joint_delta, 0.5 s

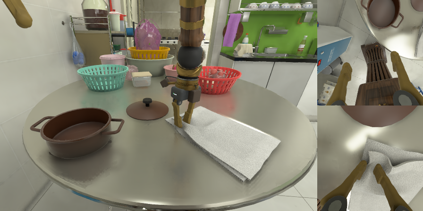R joints 117 8 -23 99 46 -26 -55, 430 -401 757, 1 3 -100, -10 -99 -3, 20. L joints 149 -9 38 89 -15 -61 44, 430 -12 1037, 0 0 -100, 0 -100 0, 100. Torso joints 344. Camera 158 -59 1020, 68 -59 -43, -65 -76 1

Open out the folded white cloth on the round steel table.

R493519494486492491491488 L499499500498500499500500
